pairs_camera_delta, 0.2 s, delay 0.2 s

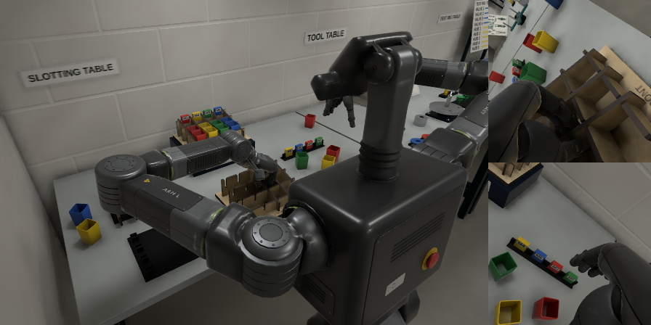R 325 -152 1053, 1 85 53, -54 -44 72, 96, tips 15 -12 123, 21 106 124, 4 106 125, -13 107 122, -28 104 102. L 60 74 977, -6 72 69, -86 31 -41, 3, tips 14 -37 125, 23 -56 125, 8 -55 126, -10 -43 56, -22 -42 51. Base. Camera 634, -1 -85 -53

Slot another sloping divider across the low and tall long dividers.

R: position x=+0 y=+0 z=+0 | L: position x=+0 y=+1 z=+1 rotation rx=-0.1 ry=+0.0 rz=+0.0 grip=+9 thumb thumb_x=+1 thumb_y=+6 thumb_z=+0 index index_x=+0 index_y=-5 index_z=+0 middle middle_x=+0 middle_y=-6 middle_z=-1 ring ring_x=+0 ring_y=+2 ring_z=+3 little little_x=+0 little_y=+1 little_z=+3 | base forward=+0 left=+0 turn_left=+0.0
